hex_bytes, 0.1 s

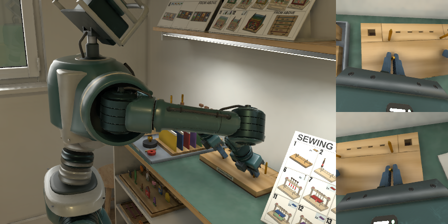R 340 568 1074, 49 79 38, 62 0 -79, 8. L 250 567 1230, 60 79 15, 24 0 -97, 8. Base. Camera 615, 1 30 95, 100 -2 0

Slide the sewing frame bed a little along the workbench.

7F77FC7F9800800800FEE7F78017F9800800800FF6800800800
